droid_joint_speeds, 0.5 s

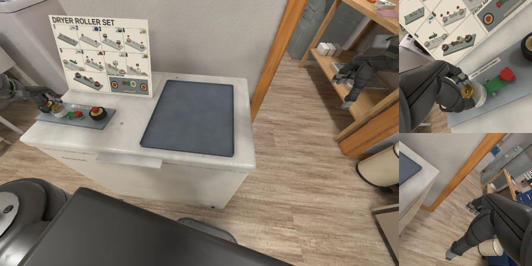R joints 134 56 -114 117 86 -73 60, 498 -211 1093, 0 0 -100, 100 0 0, 81, tips 13 -10 103, 18 89 104, 3 89 105, -11 90 102, -24 88 86. L joints 85 106 -91 80 99 -50 -12, 354 682 915, -3 -1 -100, -96 -28 3, 26, tips 13 -20 104, 20 -58 105, 4 -60 104, -8 -33 49, -18 -33 45. Torso joints 657. Base. Camera 122 23 1318, 56 18 -81, 30 -95 0

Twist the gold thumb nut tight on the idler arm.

[0.00, 0.00, 0.00, 0.01, 0.00, 0.00, 0.00, 0.00, 0.000, 0.000, 0.000, 0.000, 0.000, 0.000, 0.000, 0.000, 0.000, 0.000, 0.000, 0.000, 0.000, 0.000, 0.000, -0.08, -0.19, 0.10, 0.23, -1.03, -0.78, 2.13, 0.72, -0.002, -0.010, 0.000, 0.000, 0.008, 0.000, 0.002, 0.011, 0.002, 0.000, -0.001, 0.012, 0.001, 0.000, 0.010, 0.001, 0.000, 0.000, 0.000]
